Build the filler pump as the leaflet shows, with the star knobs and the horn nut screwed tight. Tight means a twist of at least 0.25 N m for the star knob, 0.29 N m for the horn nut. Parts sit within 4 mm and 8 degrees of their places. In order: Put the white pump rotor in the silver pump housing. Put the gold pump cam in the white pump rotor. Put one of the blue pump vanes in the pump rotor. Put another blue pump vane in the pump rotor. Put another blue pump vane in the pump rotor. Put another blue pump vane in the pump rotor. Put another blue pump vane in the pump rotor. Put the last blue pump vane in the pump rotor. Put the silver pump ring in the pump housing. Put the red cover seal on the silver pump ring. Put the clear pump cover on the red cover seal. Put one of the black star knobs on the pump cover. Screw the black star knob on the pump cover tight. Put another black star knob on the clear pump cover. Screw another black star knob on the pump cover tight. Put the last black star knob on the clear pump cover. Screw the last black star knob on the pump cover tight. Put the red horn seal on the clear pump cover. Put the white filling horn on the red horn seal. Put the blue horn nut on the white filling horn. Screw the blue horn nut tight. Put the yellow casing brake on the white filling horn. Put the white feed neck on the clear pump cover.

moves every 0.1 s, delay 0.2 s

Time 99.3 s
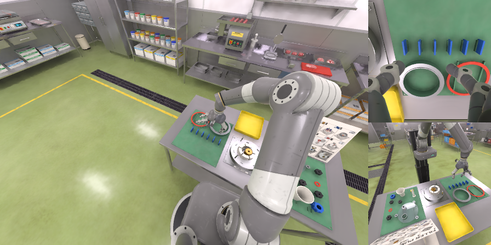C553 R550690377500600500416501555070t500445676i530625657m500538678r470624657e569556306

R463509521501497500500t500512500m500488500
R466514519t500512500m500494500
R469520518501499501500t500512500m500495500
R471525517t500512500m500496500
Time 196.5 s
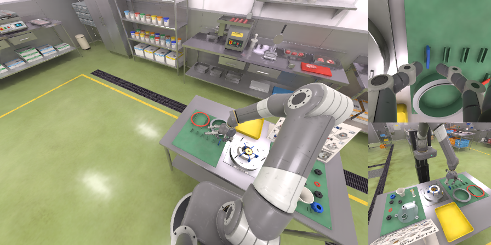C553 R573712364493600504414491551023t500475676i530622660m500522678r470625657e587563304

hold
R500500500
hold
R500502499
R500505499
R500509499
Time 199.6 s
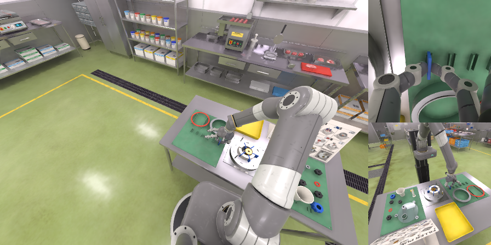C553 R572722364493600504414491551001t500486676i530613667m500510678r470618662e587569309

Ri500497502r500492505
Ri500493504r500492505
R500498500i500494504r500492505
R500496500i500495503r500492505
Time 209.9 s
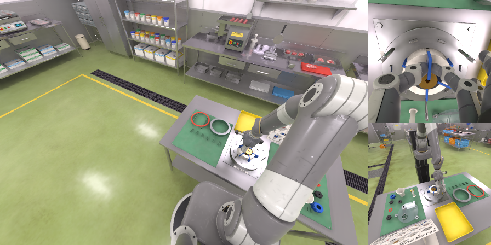C553 R605705343504600507552492585001t500486675i530595676m500510678r470595677e582551294

R501502499
R502501499
hold
hold
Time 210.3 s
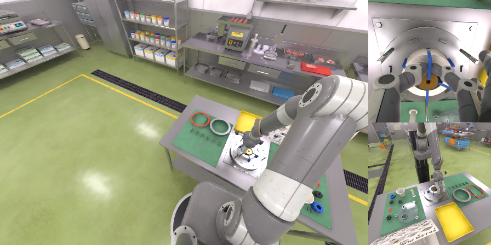C553 R606706343504600507552492585001t500486675i530595676m500510678r470595677e582551294

hold
Rt500505498m500493497
Rt500499500m500499500
Rt500498500m500501500
Rt500497500m500502500
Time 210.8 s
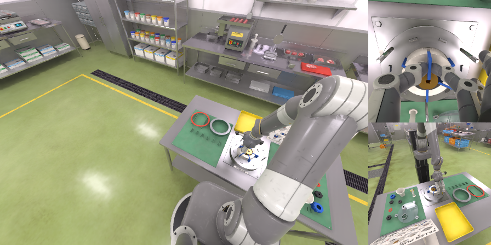C553 R606706343504600507552492585002t500486675i530595676m500511678r470595677e582551294

Rt500497500m500504500
Rt500492500i500508496m500509500r500509496
Ri500516492m500509500r500517491
Rt500494500i500522487m500507500r500521487
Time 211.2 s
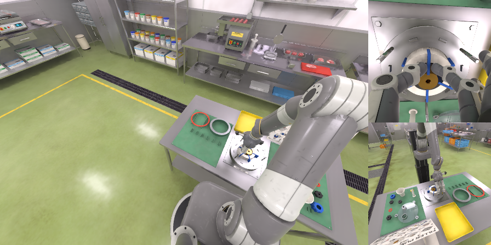C553 R606706343504600507552492585011t500481676i530597675m500516678r470597676e582551294

Ri500519488r500518487
Ri500513490r500512491
Ri500507494r500508493
hold
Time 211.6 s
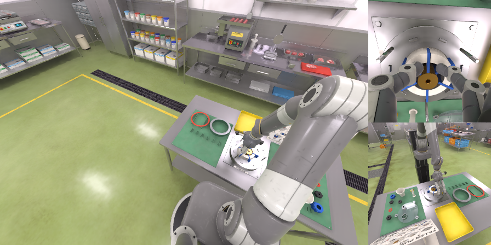C553 R606706343504600507552492585023t500476676i530620661m500522678r470620661e582551294

Ri500502498r500502498
Rr500505496
Ri500501499r500505496
R500497500
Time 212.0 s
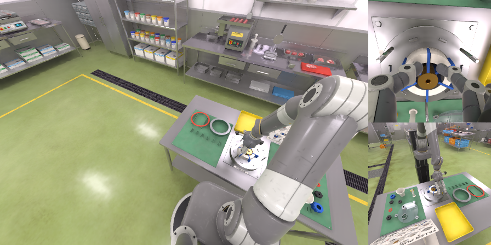C553 R606706343504600507552492585023t500475676i530624657m500522678r470621660e582551294

R500493500
R500487499r500501499
R500481499
R501481501500498500500
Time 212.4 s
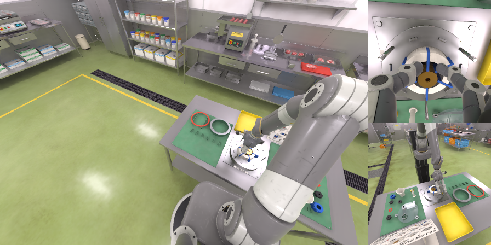C553 R606703343504600507552492585023t500475676i530624657m500522678r470623658e581549292

R502485502500493500500r500502498
R503491503500488500500
R504497504500485500500
R505499505500483500500
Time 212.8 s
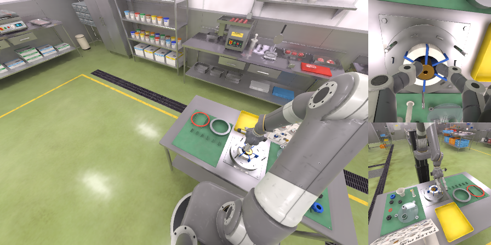C553 R607696343503600508543492590023t500475676i530624657m500522678r470623659e581546288

R504500505500482500500
R504500504500482500500
R503500504500483500500
R504499505500483500500e515505495
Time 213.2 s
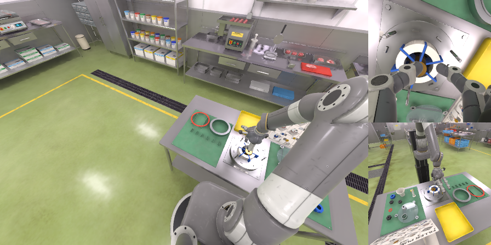C553 R609696345502600508517492598023t500475676i530624657m500522678r470623659e586547286

R504499505500483500500
R505500505500483500500
R504501504500482501500
R504500504500482501500
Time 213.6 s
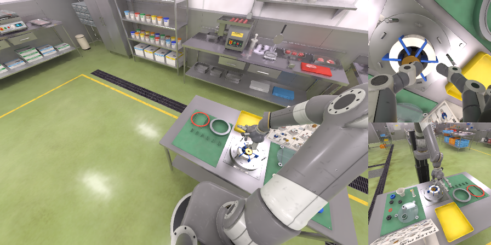C553 R611696348500600508490492599023t500475676i530624657m500522678r470623659e591549285

R505500504500483500500
R505500505500483500500
R504499504500483500500
R504499504501483500500
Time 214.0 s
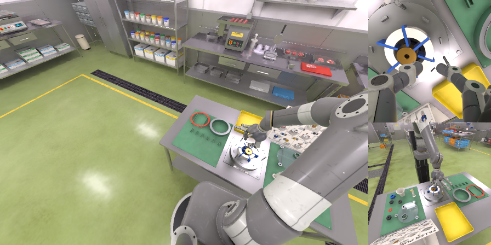C553 R613696349497600507463492593023t500475676i530624657m500522678r470623659e597552283

R503500504500482500500
R504500505500483500500
R504500506500483500500
R504501504500483500500
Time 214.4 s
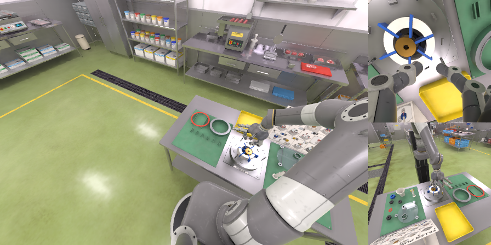C553 R615696352495600507440492579023t500475676i530624657m500522678r470623659e601555282

R504500504500482500500
R505500504500482500500
R504501505500483500500
R504500505500483500500
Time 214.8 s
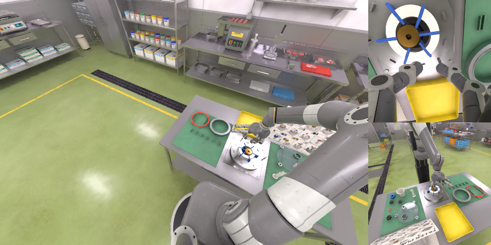C553 R617696354493600505420492560023t500475676i530624657m500522678r470623659e605558282

R504499506500483500500
R505499505500483500500
R504500505500483500500
R503500505500482500500
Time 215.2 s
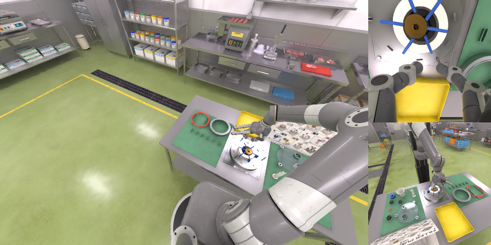C553 R619696356492600503407492536023t500475676i530624657m500522678r470623659e608561282

R504500505500482500500
R504502504500484500500
R503506503500486500500
R502512502500491500500
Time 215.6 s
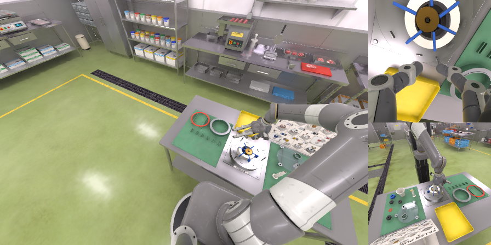C553 R621696358492600501401492510023t500475676i530624657m500522678r470623659e611565283

R502520501500496500500
R501524501
R500525500
R499520500
